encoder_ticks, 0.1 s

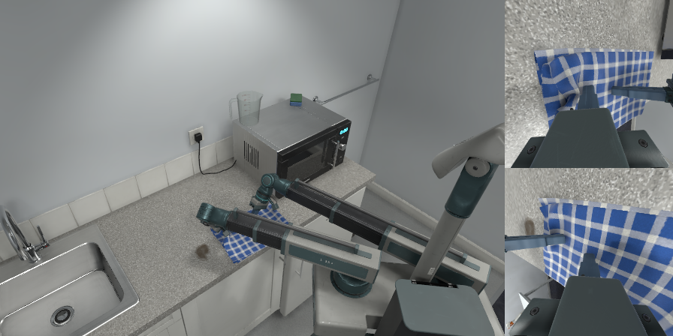R joints -60 185 186 31 -83 13, 347 582 928, -38 36 -85, 60 -61 -52, 0. L joints 74 92 93 30 -102 -26, 309 654 930, 41 -34 -85, 59 -61 53, 0. Torso joints 643. Camera -704 448 2107, 78 9 -62, 12 -99 0
1367,185,186,2398,1100,2196,0,2891,92,93,2389,886,1752,0,643

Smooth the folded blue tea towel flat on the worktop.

1366,185,186,2394,1099,2198,0,2903,98,98,2387,879,1741,0,642
